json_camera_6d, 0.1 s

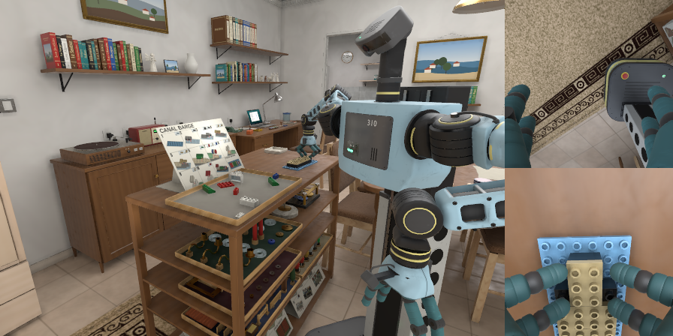R 317 -55 1621, 3 96 27, 77 16 -62, 34, tips 19 -25 109, 19 25 109, -19 25 109, -19 -25 109. L 270 285 523, 2 96 27, -31 -25 92, 112, tips 19 66 131, 19 -66 131, -19 -66 131, -19 66 131. Base. Camera 421, -2 -96 -27
{"right": {"position": [0.317, -0.055, 1.621], "rotation": [0.642, -0.226, 0.732, 0.766, 0.156, -0.624], "gripper": 0.034, "thumb": [0.019, -0.025, 0.109], "index": [0.019, 0.025, 0.109], "middle": [-0.019, 0.025, 0.109], "ring": [-0.019, -0.025, 0.109]}, "left": {"position": [0.270, 0.285, 0.523], "rotation": [-0.952, 0.099, -0.291, -0.307, -0.255, 0.917], "gripper": 0.112, "thumb": [0.019, 0.066, 0.131], "index": [0.019, -0.066, 0.131], "middle": [-0.019, -0.066, 0.131], "ring": [-0.019, 0.066, 0.131]}, "base": [0.000, 0.000, 0.000]}

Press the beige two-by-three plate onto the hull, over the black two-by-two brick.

{"right": {"position": [0.318, -0.062, 1.619], "rotation": [0.643, -0.226, 0.732, 0.766, 0.156, -0.624], "gripper": 0.034, "thumb": [0.019, -0.025, 0.109], "index": [0.019, 0.025, 0.110], "middle": [-0.019, 0.025, 0.109], "ring": [-0.019, -0.027, 0.110]}, "left": {"position": [0.270, 0.285, 0.523], "rotation": [-0.952, 0.099, -0.291, -0.307, -0.255, 0.917], "gripper": 0.112, "thumb": [0.019, 0.066, 0.131], "index": [0.019, -0.066, 0.131], "middle": [-0.019, -0.066, 0.131], "ring": [-0.019, 0.066, 0.131]}, "base": [0.000, 0.000, 0.000]}
